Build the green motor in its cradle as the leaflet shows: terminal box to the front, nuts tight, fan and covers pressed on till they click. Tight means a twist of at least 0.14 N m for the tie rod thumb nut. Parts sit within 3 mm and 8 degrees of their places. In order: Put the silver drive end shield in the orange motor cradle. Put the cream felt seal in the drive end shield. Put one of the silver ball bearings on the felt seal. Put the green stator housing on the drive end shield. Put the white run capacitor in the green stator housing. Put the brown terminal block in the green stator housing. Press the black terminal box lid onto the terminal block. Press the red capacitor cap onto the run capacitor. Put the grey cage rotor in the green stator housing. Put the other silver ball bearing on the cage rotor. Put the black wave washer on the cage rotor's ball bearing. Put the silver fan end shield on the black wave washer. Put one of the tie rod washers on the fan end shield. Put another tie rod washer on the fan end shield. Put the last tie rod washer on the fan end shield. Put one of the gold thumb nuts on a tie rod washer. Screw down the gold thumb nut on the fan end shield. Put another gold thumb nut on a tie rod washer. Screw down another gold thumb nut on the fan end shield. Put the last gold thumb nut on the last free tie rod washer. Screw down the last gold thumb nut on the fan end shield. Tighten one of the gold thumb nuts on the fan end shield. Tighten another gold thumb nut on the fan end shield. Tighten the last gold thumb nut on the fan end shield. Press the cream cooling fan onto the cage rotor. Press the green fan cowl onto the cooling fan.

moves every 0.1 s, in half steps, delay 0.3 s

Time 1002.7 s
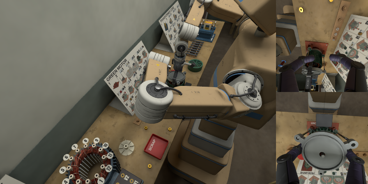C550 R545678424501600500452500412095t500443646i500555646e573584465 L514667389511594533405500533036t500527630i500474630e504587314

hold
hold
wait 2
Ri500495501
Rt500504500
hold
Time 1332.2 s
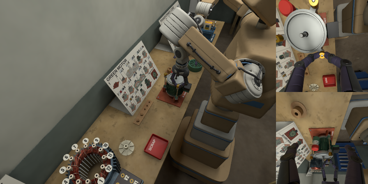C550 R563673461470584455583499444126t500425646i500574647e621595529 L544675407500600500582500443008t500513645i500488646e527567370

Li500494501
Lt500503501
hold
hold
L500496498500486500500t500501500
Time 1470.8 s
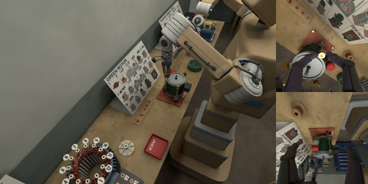C550 R563673461470584455583499444126t500425646i500574647e621595529 L528675433501600501477499597023t500521646i500481646e530576383

hold
hold
hold
hold
hold
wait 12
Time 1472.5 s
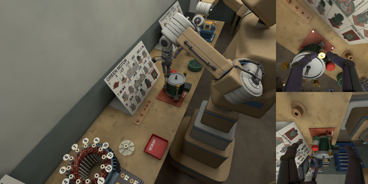C550 R563673461470584455583499444126t500425646i500574647e621595529 L528675433501600501477499597023t500521646i500481646e530576383

hold
hold
hold
hold
hold
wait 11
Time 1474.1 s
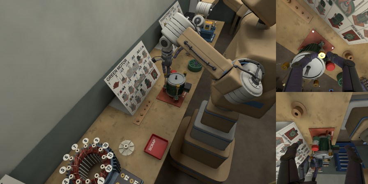C550 R563673461470584455583499444126t500425646i500574647e621595529 L528675433501600501477499597023t500521646i500481646e530576383

hold
hold
hold
hold
hold
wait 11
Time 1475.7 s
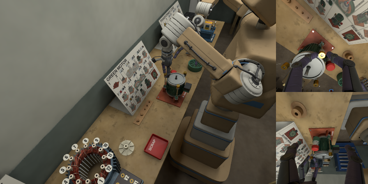C550 R563673461470584455583499444126t500425646i500574647e621595529 L528675433501600501477499597023t500521646i500481646e530576383

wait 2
Lt500499500i500500501
Lt500495500i500504501
Li500504500
Lt500495500i500505500
Lt500495500i500505500
Lt500495500i500502500
Lt500494499i500501499
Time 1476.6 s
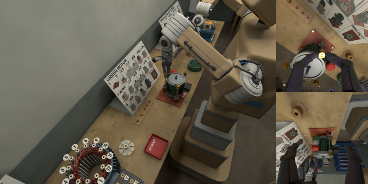C550 R563673461470584455583499444126t500425646i500574647e621595529 L528676433501600501477499597014t500516646i500485647e530577383

Lt500493499
Lt500493499i500501499
hold
hold
Lt500495498i500507498
Lt500491496i500512496
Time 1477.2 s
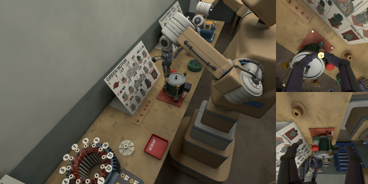C550 R563673461470584455583499444126t500425646i500574647e621595529 L528675434500600501477499597012t500511647i500483647e530576383

Lt500490495i500513495
Li500511496
hold
L500506494t500491497
hold
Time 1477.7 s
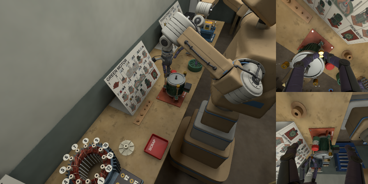C550 R563673461470584455583500444126t500425646i500574647e621595529 L528675434500600501477499597006t500510646i500487645e530576383

hold
hold
hold
hold
hold
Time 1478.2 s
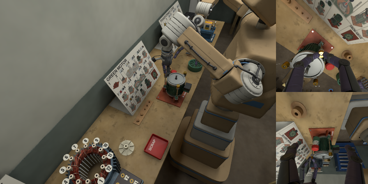C550 R563673461470584455583499444126t500425646i500574647e621595529 L528674434500600502477499597006t500510646i500487645e530576383

hold
hold
hold
hold
hold
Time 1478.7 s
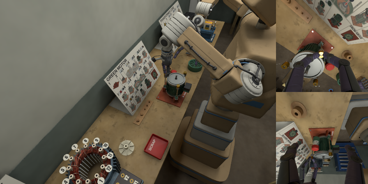C550 R563673461470584455583499444126t500425646i500574647e621595529 L528675434500600501477499597006t500509646i500487645e530576383

hold
hold
hold
hold
hold
